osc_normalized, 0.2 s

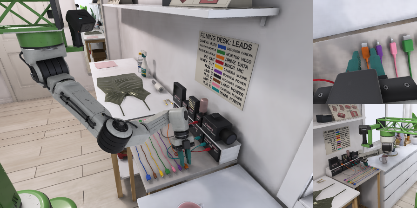R 821 -245 825, -1 -42 -91, -100 2 0, 24. Base. Camera 473 -799 1492, 30 82 -48, 94 -35 -1

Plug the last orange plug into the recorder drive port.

[0.005, -0.011, -0.039, 0.000, 0.000, 0.000, 0.49, 0.000, 0.000, 0.000]
